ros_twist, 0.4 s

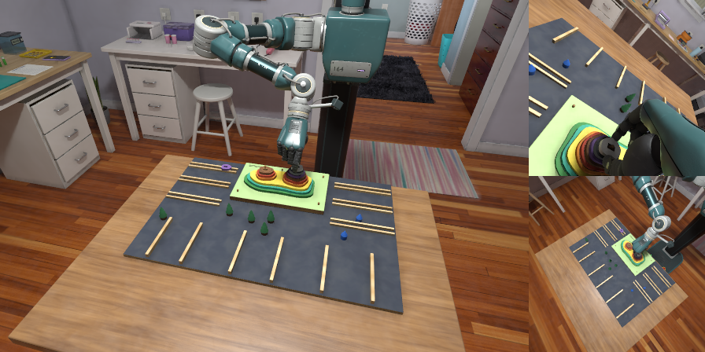R 481 -108 104, 0 0 -100, 100 -8 0, 11, tips 15 28 124, 16 64 126, 7 44 65, -10 42 59, -21 41 53. Camera 1282 -30 667, -78 -17 -60, -21 98 0

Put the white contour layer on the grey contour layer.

twist: {linear: {x: 0.001, y: 0.003, z: -0.003}, angular: {x: 0.00, y: 0.00, z: 0.00}}
gripper: {position: 0.000}
thumb: {thumb_x: 0.000, thumb_y: 0.000, thumb_z: 0.000}
index: {index_x: 0.000, index_y: 0.000, index_z: 0.000}
middle: {middle_x: 0.000, middle_y: 0.000, middle_z: 0.000}
ring: {ring_x: 0.000, ring_y: 0.000, ring_z: 0.000}
little: {little_x: 0.000, little_y: 0.000, little_z: 0.000}
